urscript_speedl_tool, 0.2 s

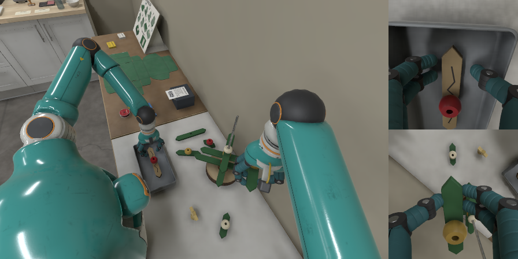R 153 444 206, -3 100 1, -95 -3 31, 20, tips 0 -20 145, 12 18 146, -12 17 146. L -185 784 502, -6 100 -4, 92 7 39, 42, tips 0 31 145, 12 -28 146, -12 -28 146. Base. Camera 1646, 2 78 63, 100 -2 0

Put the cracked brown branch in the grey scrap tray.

speedl(in_tool([0.000, 0.000, 0.000, 0.00, 0.00, 0.00]), a=5) # right
rq_move(244) # right
set_thumb([0.000, 0.000, 0.000]) # right
set_index([0.000, 0.000, 0.000]) # right
set_middle([0.000, 0.000, 0.000]) # right
speedl(in_tool([-0.006, 0.000, -0.013, 0.00, 0.00, 0.00]), a=5) # left
rq_move(145) # left
set_thumb([0.000, 0.027, 0.001]) # left
set_index([0.000, -0.015, 0.002]) # left
set_middle([0.000, -0.015, 0.004]) # left
set_base([0.000, 0.000, 0.00])
